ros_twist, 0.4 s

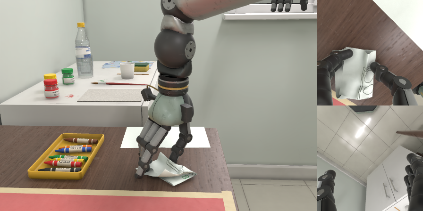R 557 51 1077, 0 0 -100, 0 100 0, 126, tips 0 -75 145, 23 74 147, 0 74 147, -23 74 147. L 477 655 779, 8 -2 -100, -11 -99 1, 51, tips 0 9 146, 23 -39 147, 0 -60 147, -23 -90 139. Camera 12 1084 1088, 73 -62 -29, -65 -76 -1

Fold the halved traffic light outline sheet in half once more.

right_twist: {linear: {x: 0.000, y: 0.000, z: 0.000}, angular: {x: 0.00, y: 0.00, z: 0.00}}
right_gripper: {position: 0.126}
right_thumb: {thumb_x: 0.000, thumb_y: 0.000, thumb_z: 0.000}
right_index: {index_x: 0.000, index_y: 0.000, index_z: 0.000}
right_middle: {middle_x: 0.000, middle_y: 0.000, middle_z: 0.000}
right_ring: {ring_x: 0.000, ring_y: 0.000, ring_z: 0.000}
left_twist: {linear: {x: 0.000, y: -0.001, z: -0.002}, angular: {x: -0.02, y: 0.00, z: -0.01}}
left_gripper: {position: 0.055}
left_thumb: {thumb_x: 0.000, thumb_y: 0.025, thumb_z: -0.011}
left_index: {index_x: 0.000, index_y: 0.000, index_z: 0.000}
left_middle: {middle_x: 0.000, middle_y: 0.000, middle_z: 0.000}
left_ring: {ring_x: 0.000, ring_y: 0.000, ring_z: 0.000}
